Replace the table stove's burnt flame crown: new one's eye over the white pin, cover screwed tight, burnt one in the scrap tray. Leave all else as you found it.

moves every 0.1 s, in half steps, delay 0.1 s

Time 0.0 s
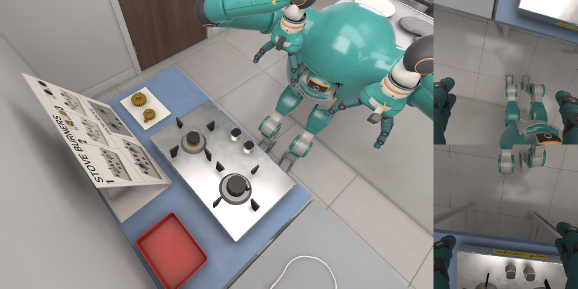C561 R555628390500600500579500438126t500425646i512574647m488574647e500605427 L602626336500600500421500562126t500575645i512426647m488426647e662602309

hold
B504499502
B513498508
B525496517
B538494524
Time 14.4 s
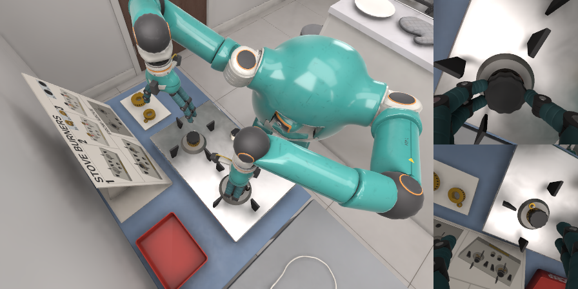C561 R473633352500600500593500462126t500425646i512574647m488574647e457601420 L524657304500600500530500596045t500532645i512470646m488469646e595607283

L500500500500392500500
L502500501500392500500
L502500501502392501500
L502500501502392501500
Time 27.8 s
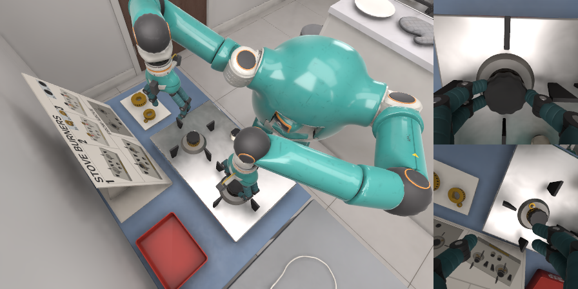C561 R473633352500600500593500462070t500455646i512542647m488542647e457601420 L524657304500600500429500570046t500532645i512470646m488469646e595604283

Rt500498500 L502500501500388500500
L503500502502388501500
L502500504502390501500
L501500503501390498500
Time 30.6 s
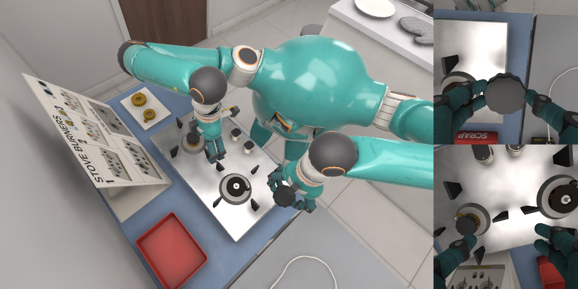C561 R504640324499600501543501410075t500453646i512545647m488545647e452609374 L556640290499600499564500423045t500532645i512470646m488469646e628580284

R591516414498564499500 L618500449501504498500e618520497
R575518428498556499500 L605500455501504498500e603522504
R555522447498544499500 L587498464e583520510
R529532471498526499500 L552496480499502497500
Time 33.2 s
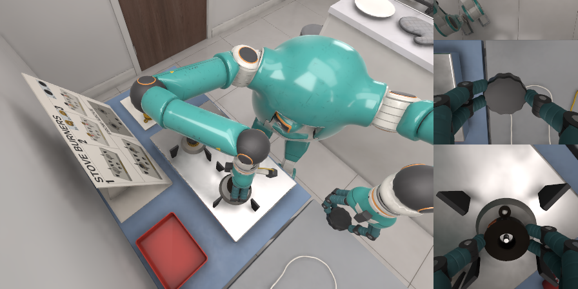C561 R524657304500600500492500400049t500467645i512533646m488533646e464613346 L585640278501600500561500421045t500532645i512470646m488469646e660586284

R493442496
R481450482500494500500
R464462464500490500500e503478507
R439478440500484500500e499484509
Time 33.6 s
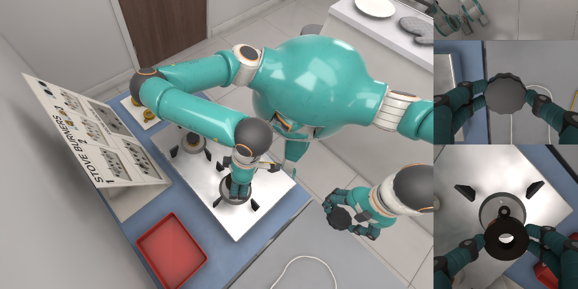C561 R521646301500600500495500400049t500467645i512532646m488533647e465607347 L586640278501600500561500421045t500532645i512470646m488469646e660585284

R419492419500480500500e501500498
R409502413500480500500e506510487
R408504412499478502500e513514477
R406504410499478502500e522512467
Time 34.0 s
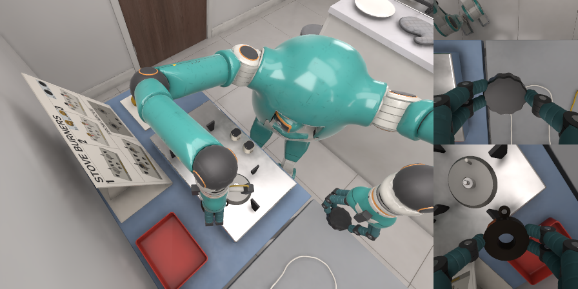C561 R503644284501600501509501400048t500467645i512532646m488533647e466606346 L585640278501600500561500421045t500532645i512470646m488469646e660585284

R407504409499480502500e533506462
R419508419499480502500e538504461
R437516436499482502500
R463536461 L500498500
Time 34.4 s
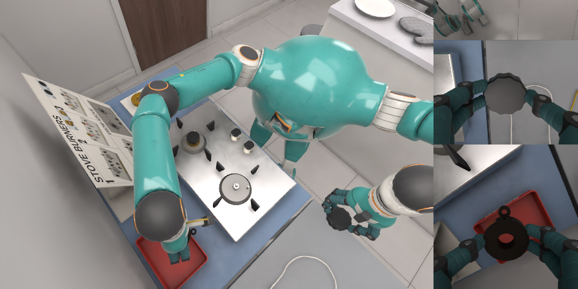C561 R484646266501600501524501403048t500467645i512532646m488533647e473608338 L585640278501600500561500421045t500532645i512470646m488469646e660586284

R485556483
R496566495499498502500
R501560498497498501500
R501540498
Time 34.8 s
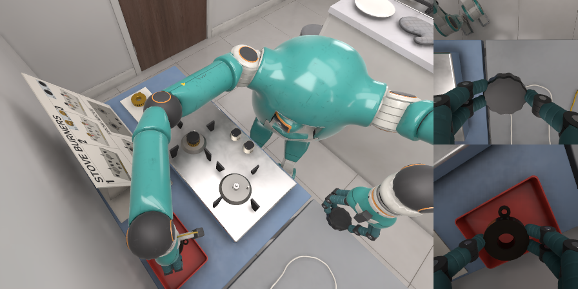C561 R481658262500600501527501404048t500467645i512532646m488533647e474614335 L585640278501600500561500421045t500532645i512470646m488469646e660586284

R500520500
R500508500
hold
hold
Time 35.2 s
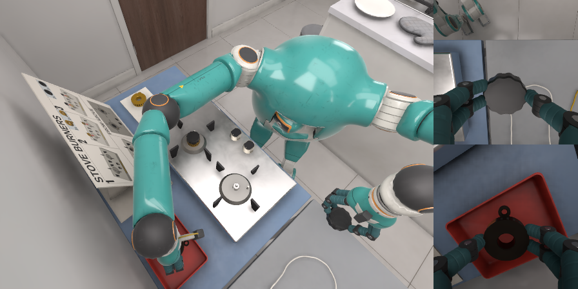C561 R481662262500600500527500404048t500467645i512532646m488533647e472617335 L585640278501600500561500421045t500532645i512470646m488469646e660586284

hold
R502504501
R502512501
R501526498
R501540496
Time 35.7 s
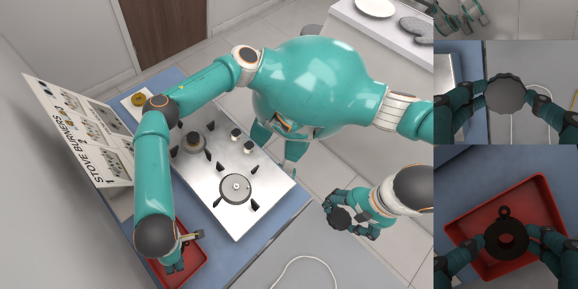C561 R481664262500600500527500404048t500467645i512532646m488533647e472618336 L585640278501600500561500421045t500532645i512470646m488469646e660586284

R501548498e496514502
R500546500e495512504
R500530500e496516502
R500518500e498514499
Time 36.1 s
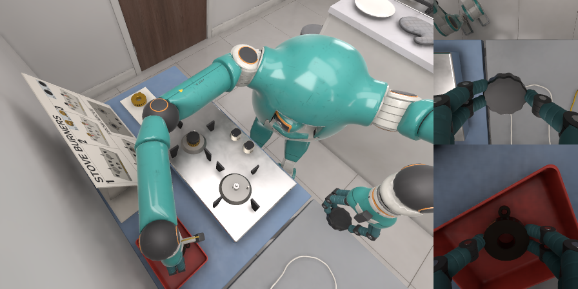C561 R481674262500600500527500404048t500467645i512532646m488533647e471621336 L585640278501600500561500421045t500532645i512470646m488469646e660585284

R500506500e499500502
Re499500502
hold
hold
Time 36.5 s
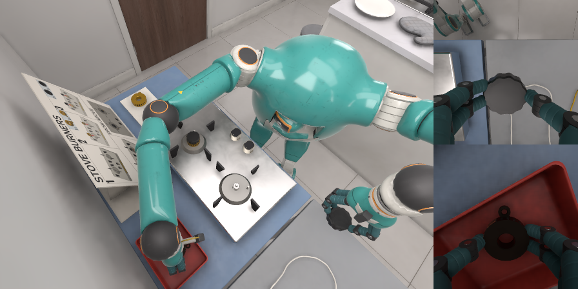C561 R481676262500600500527500404048t500467645i512532646m488533647e471623336 L585640278500600500561500421045t500532645i512470646m488469646e660585284

hold
hold
R500500500t500512497i500491498m500490498
R499502502t500501500i500499500m500499500
Rt500499500i500501500m500501500
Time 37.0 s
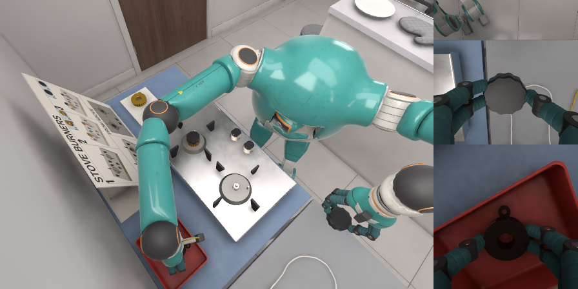C561 R481676262500600500527500404049t500466645i512532646m488533647e471623336 L585640278501600500561500421045t500532645i512470646m488469646e660585284

Rt500498500i500503500m500503500
R500496500t500497500i500504500m500504500
R500490500t500492500i500508500m500508500
R501472498t500491500i500510500m500509500
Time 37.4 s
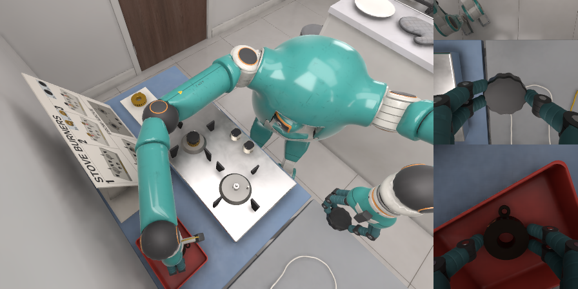C561 R481676262500600500527500404055t500464645i512535647m488536647e471623336 L585640278501600500561500421045t500532645i512470646m488469646e660585284

R500452500i500507500
R498434503m500503500 Lm500517495
R496420509
R496414531500496500500e489454519
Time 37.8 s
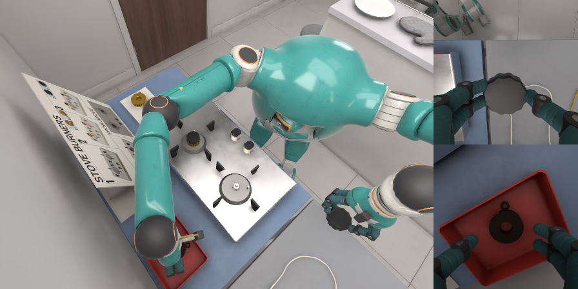C561 R480666262500600500527500404071t500455645i512543647m488544647e472619336 L585640278501600500561500421045t500532645i512470646m488469646e660585284

R494418559500490500500e468456544
R496428596500486500500e445468574
R502442626502484501500e435476601
R510462646503484499500e436484614
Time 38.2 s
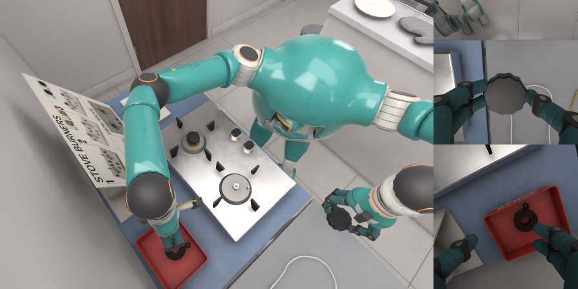C561 R480647278500600499535499406072t500455645i512544647m488544647e465610346 L585640278500600500561500421045t500532645i512470646m488469646e660585284

R517484654503484499500e444492619
R516496653501484498500e455494624
R510500646502484497500e467492627
R501500635504484498500e480490626
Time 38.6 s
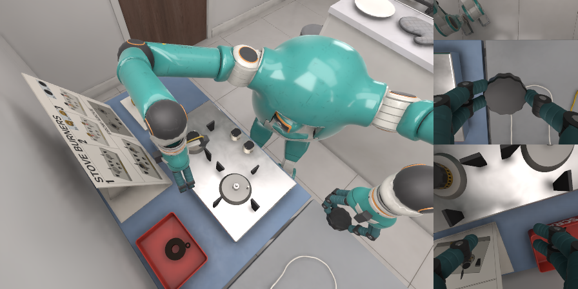C561 R483643311499600498546499411072t500455645i512544647m488544647e453607372 L585640278500600500561500421045t500532645i512471646m488469646e660586284

R490502623503484499500
R473502609503484499500
R453500596504484498500
R435500582502482497500
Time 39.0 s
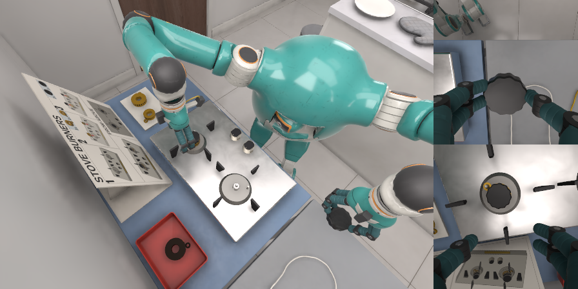C561 R479643337499600499557500418072t500455645i512544647m488544647e451605400 L586640278500600500561500421045t500532645i512471646m488469646e660585284

R424502570501482498500
R411504558502484501500
R399504550502484501500e523502559
R397504549502484501500e520506549
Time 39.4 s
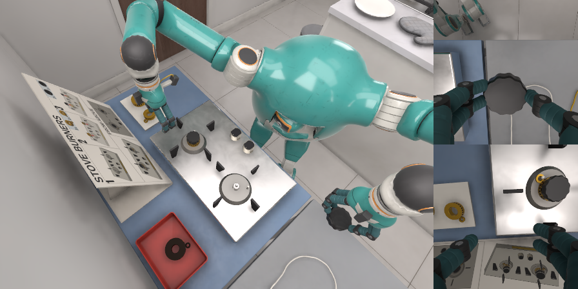C561 R461644352500600500567500426072t500455645i512544647m488544647e457604423 L586640278500600500561500421045t500532645i512471646m488469646e660585284

R401502551500484500500e518506541
R412504559500484500500
R428508560501484503500
R454524544501488503500
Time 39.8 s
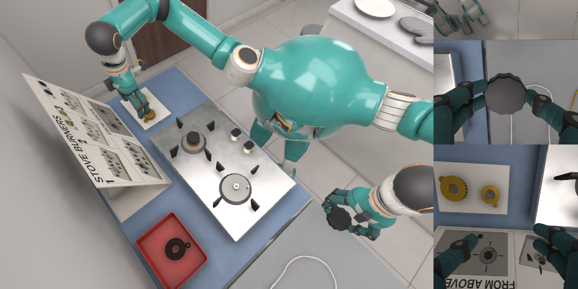C561 R441645364501600500576499435072t500455645i512544647m488544647e461605432 L585640278500600500561500421045t500532645i512471646m488469646e660585284

R477540523501494503500
R492552509
R498552503
R502538501500500500500
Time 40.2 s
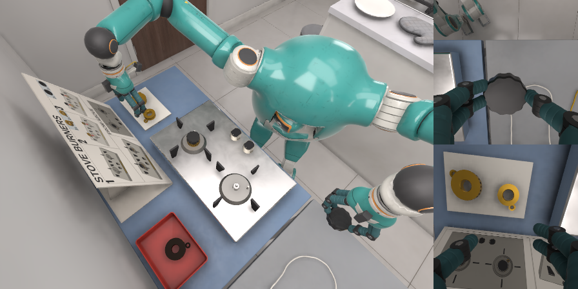C561 R436654369500600500578500438072t500455645i512544647m488544647e464605437 L586640278500600500561500421045t500532645i512471646m488469646e660585284

R501520498
hold
R500502500
hold
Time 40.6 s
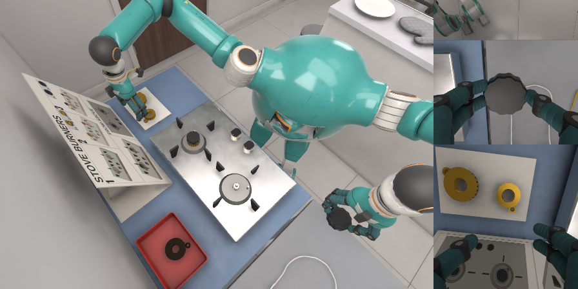C561 R436658369500600500578500438072t500455645i512544647m488544647e465605438 L585640278501600500561500421045t500532645i512471646m488469646e660585284

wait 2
L504498501 B500500498
L510498499500498500500 B500500495
L516500498499496502500 B500500491
L522500500500494500500 B500500487
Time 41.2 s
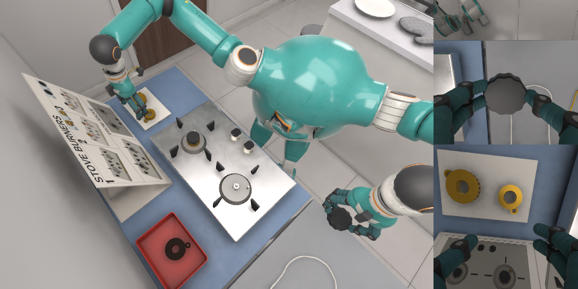C561 R436658371500600500578500437072t500455645i512544647m488544647e465605439 L586640278500600500561500421045t500532645i512471646m488469646e660586284

L526498500500494500500 B500500484
L529498499500494500500 B500500482
L532500498500492500500 B500500480
L533500499500492500500 B500500479
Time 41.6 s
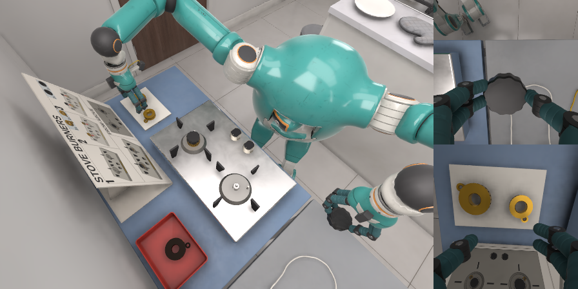C561 R435658379500600500574500433072t500455645i512544647m488544647e467605445 L586640278500600500561500421045t500532645i512471646m488469646e660587282

L535500499500492500500 B500500479
L532498500500492500500 B500500480
L531498501500492500500 B500500481
L528498498501492498500 B500500482
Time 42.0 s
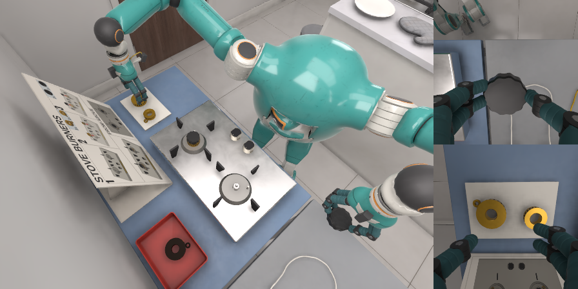C561 R434658389500600500570500429072t500455645i512544647m488544647e471605452 L586640278500600500561500421045t500532645i512471646m488469646e660589280

L523500498501494498500 B500500484
L520500501500496500500 B500500488
L513498500500496500500 B500500492
L507498499 B500500495
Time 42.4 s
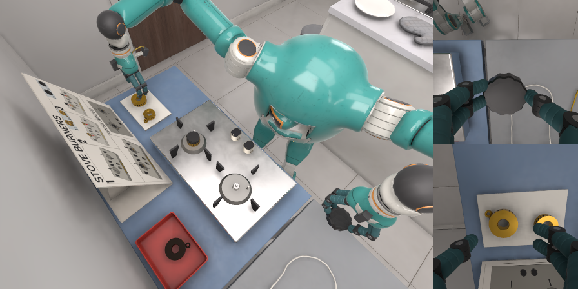C561 R434658396500600500567500426072t500455645i512544647m488544647e474605458 L586640278500600500561500421045t500532645i512471646m488469646e660591278

hold
hold
hold
R500504500500490500500
R498510499500474500500
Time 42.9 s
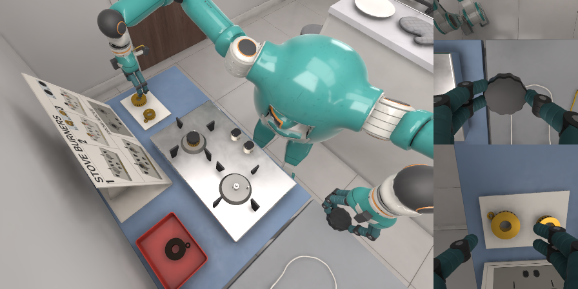C561 R434658397500600500566500425072t500455645i512544647m488544647e474605459 L585640277500600500561500421045t500532645i512471646m488469646e659591277

R496520498500446500500
R495530498500418500500
R495536496500404500500e493510497
R496538494500404500500e493510497
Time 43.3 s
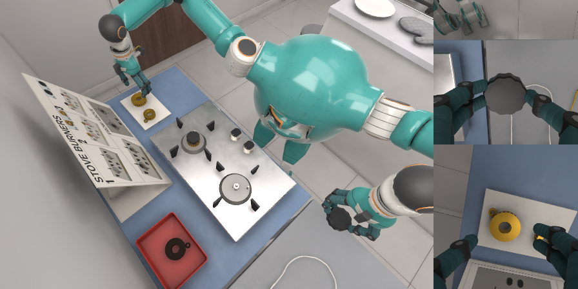C561 R433662396500600500590500457072t500455645i512544647m488544647e474605459 L585640278500600500561500421045t500532645i512471646m488469646e659591277

R497532497500426500500e495508498
R498528499500454500500
R498528499499478502500
R499530502
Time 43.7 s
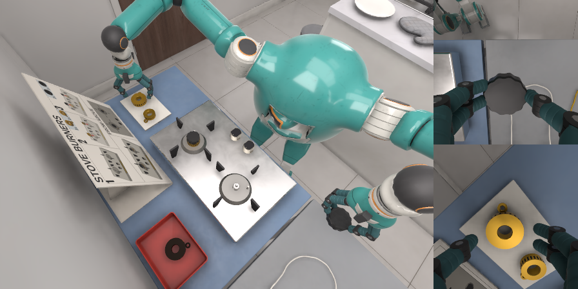C561 R432670395500600500599500511072t500455645i512544647m488544647e473607458 L585640277500600500561500421045t500532645i512471646m488469646e659591277

R499522502500500500500
R500514500
hold
hold
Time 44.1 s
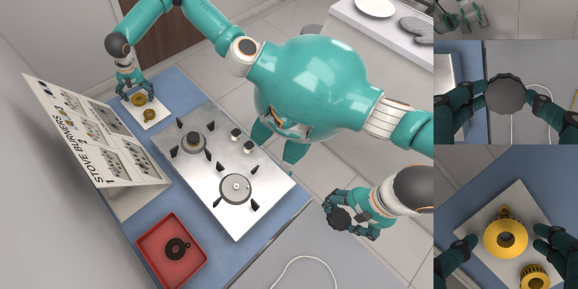C561 R432675396500600500599500514072t500455645i512544647m488544647e472607458 L585640278500600500561500421045t500532645i512471646m488469646e659591277

hold
R500502500t500509500i500492500m500492500
Rt500512500i500488500m500488500
R500502500t500512500i500488500m500488500
R500502500t500501500i500499500m500499500
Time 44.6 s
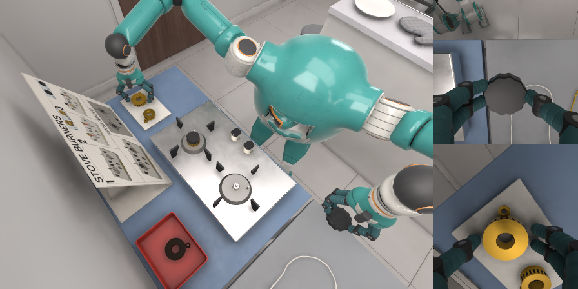C561 R432675396500600500599500514060t500461645i512538647m488538647e472607458 L585640278500600500561500421045t500532645i512471646m488469646e659591277

Rt500505499i500497499m500497499
R499500502t500514497i500491498m500490498
R500490500t500523494i500484496m500483496
R500474500i500484496
R501446498t500523494i500481496m500480496
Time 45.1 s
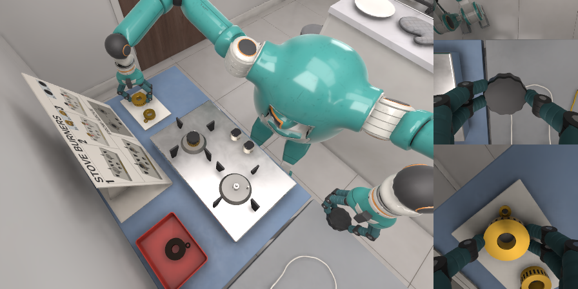C561 R432675396500600500599500514050t500466645i512533646m488534646e472607458 L585640277500600500561500421045t500532645i512471646m488469646e659591277

R501420498
R508406492500506500500e496502498
R523402482500514500500e489504491
R549412454500528500500
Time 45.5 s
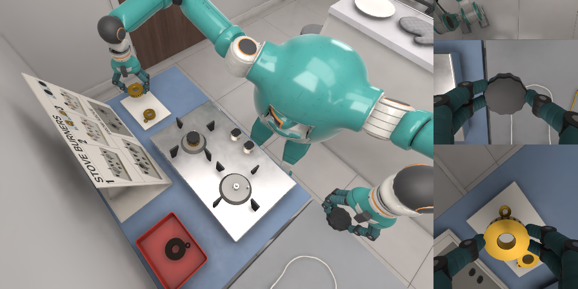C561 R433659395500600500599500512049t500467645i512532646m488533647e473607458 L585640278500600500561500421045t500532645i512471646m488469646e659591277

R571430429501542498500
R584460413501548498500
R591486409501550498500
R593500408500550500500
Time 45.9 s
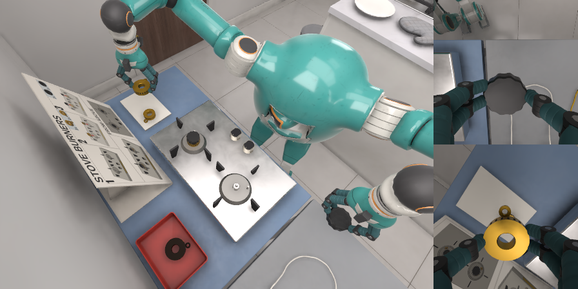C561 R447644381499600500599501484048t500467645i512532646m488533647e466605450 L585640277501600500561500421045t500532645i512471646m488469646e659591277

R591504407498550499500
R594502406499550497500
R596498407499550497500
R596496407498552499500e469498373
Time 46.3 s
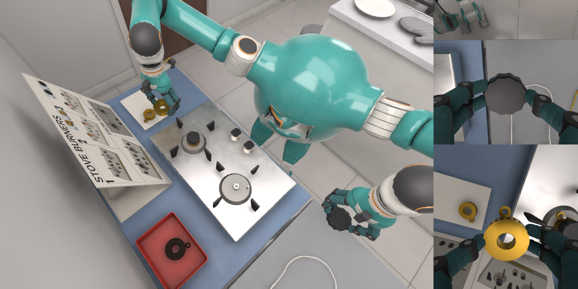C561 R467644360499600501586501448048t500467645i512532646m488533647e456605431 L585640278501600500561500421045t500532645i512471646m488469646e659591277

R593496408498552499500e484490368
R593496408498552499500e496490365
R593498408498552499500e510488364
R591500409501550498500e525482369
